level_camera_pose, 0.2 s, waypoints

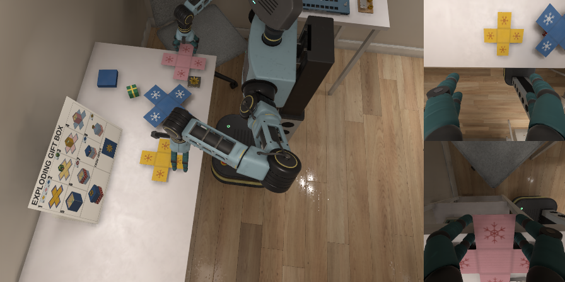R -97 1301 1017, 0 100 1, 99 0 -14, 70, tips 19 -44 131, 19 43 131, -19 43 131, -19 -43 131. L -75 1021 370, 0 100 0, 12 0 99, 112, tips 19 66 131, 19 -66 131, -19 -66 131, -19 66 131. Base. Camera 2118, 2 93 37, 100 -2 0
R476825504500600501599500486070t500500500i500500500m500500500r500500500 L481755342500600500512500599112t500500500i500500500m500500500r500500500 B500500500

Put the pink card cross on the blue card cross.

R476825504500600501599500486051t500508500i500489500m500489500r500512500
